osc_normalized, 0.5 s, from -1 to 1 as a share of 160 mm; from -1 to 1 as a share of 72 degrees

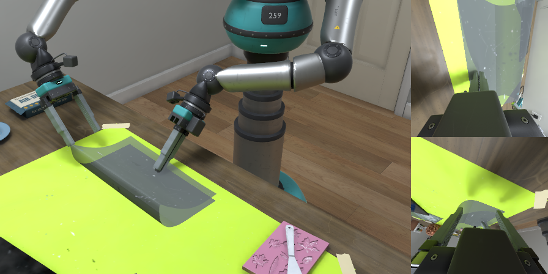R 281 -467 60, 40 48 -78, -86 50 -13, 79. L 354 -283 17, 48 -52 -70, 48 -51 71, 2. Camera 1197 -212 643, -84 3 -55, 4 100 0

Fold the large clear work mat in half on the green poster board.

[0.053, -0.079, 0.191, -0.157, 0.000, 0.236, -0.98, 0.000, 0.000, 0.000, 0.000, 0.000, 0.000, 1.00]
